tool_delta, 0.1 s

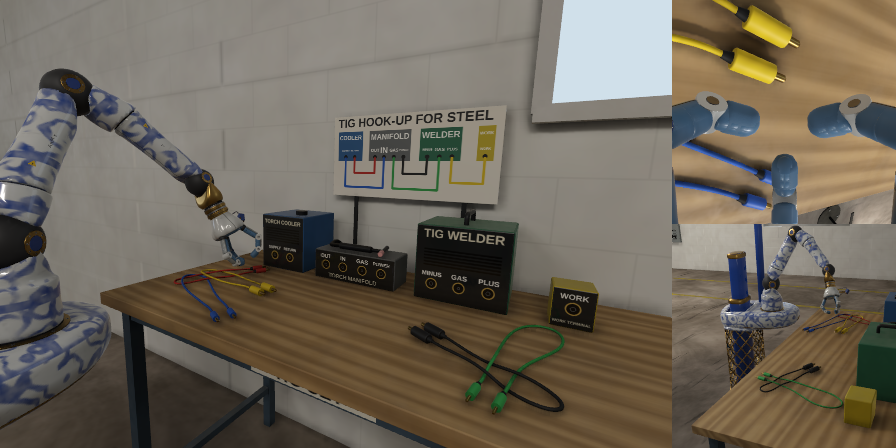R -246 252 915, 49 87 2, 63 -34 -70, 34, tips 0 -25 133, 21 13 132, -21 13 132. Base. Camera 1216, 0 15 99, 100 -2 0

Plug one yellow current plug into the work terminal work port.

R507485523489501530501t500500500i500500500m500500500 B500500500
